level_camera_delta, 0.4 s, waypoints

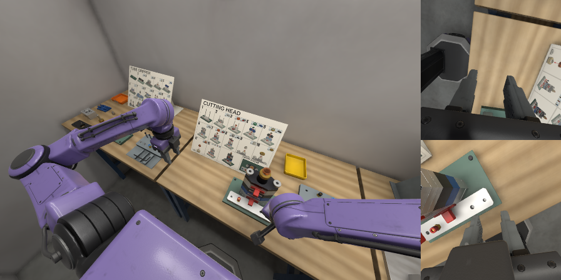R 218 538 126, 20 96 19, 66 1 -75, 31. L -152 452 333, 0 100 0, 49 0 87, 42. Base. Camera 652, 0 73 68, 100 0 0

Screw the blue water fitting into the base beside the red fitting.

R677523545496490503500 L500500500500500500500
